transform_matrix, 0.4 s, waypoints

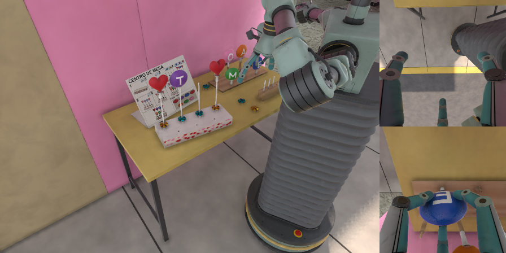R 455 -591 106, 0 0 -100, 85 52 0, 49, tips 0 -30 147, 28 16 146, -30 17 147. L 240 335 545, 0 1 -100, 0 -100 -1, 142, tips 0 82 147, 71 -41 147, -71 -41 147. Base. Camera 119 1089 988, 36 -66 -66, -89 -45 -4
right matrix: -0.519 0.855 0.001 0.455 0.855 0.519 0.000 -0.591 -0.001 0.001 -1.000 0.106; gripper: 0.049; thumb: 0.000 -0.030 0.147; index: 0.028 0.016 0.146; middle: -0.030 0.017 0.147
left matrix: 1.000 0.002 -0.003 0.240 0.002 -1.000 0.009 0.335 -0.003 -0.009 -1.000 0.545; gripper: 0.142; thumb: 0.000 0.082 0.147; index: 0.071 -0.041 0.147; middle: -0.071 -0.041 0.147
base: 0.000 0.000 0.000

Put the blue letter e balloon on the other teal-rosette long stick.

right matrix: -0.519 0.855 0.001 0.455 0.855 0.519 0.000 -0.591 -0.001 0.001 -1.000 0.123; gripper: 0.034; thumb: 0.000 -0.027 0.146; index: 0.024 0.015 0.146; middle: -0.025 0.014 0.145
left matrix: 1.000 0.002 -0.003 0.240 0.002 -1.000 0.008 0.335 -0.003 -0.008 -1.000 0.545
